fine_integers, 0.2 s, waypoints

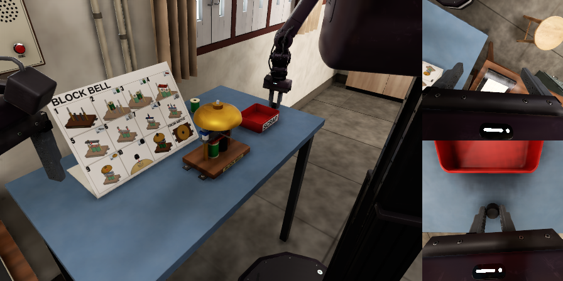R 231 -553 849, 0 1 -100, 95 -32 -1, 25. L 450 439 1158, 0 0 -100, 0 100 0, 110. Base. Camera 180 572 1382, 25 -79 -56, -96 -29 0
23071,-55267,84912,-25444,-18303,-8,2459,45021,43891,115821,3,-31393,5,11000,0,0,0

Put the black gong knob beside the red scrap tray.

23074,-55344,83825,-25636,-18207,11,1633,45050,43915,115835,3,-31394,9,11000,3,4,2
